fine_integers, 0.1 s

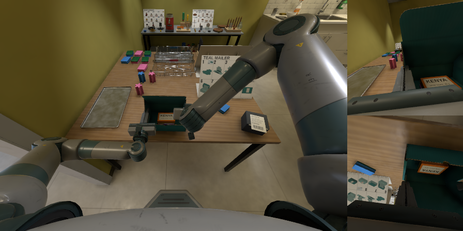R 573 -66 921, 77 -1 -64, 3 100 2, 2. L 591 157 895, 100 1 -8, 1 -100 2, 2. Base. Head 0 50. Camera 132 1 1400, 64 0 -77, 0 -100 0
57265,-6571,92132,452,22629,49,205,59075,15699,89540,23003,333,21246,236,0,0,0,-14,8732

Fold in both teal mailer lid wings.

57166,-6963,92001,-220,22684,-74,2607,59063,16277,89532,23002,-566,21222,3,-3,1,0,-12,8732
